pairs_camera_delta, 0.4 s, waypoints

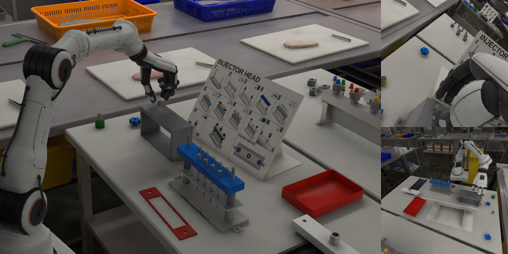R -112 -111 1945, 2 87 49, 83 -29 47, 24, tips 21 44 177, 33 89 178, 9 89 178, -14 57 94, -30 55 85. Base. Camera 1811, 4 -89 -46

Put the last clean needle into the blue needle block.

position x=+0 y=+17 z=+9 rotation rx=+0.1 ry=+0.0 rz=+0.0 grip=+1 thumb thumb_x=+0 thumb_y=+0 thumb_z=+0 ring ring_x=+0 ring_y=+0 ring_z=+0 little little_x=+1 little_y=+0 little_z=+0 | base forward=+0 left=+0 turn_left=+0.0
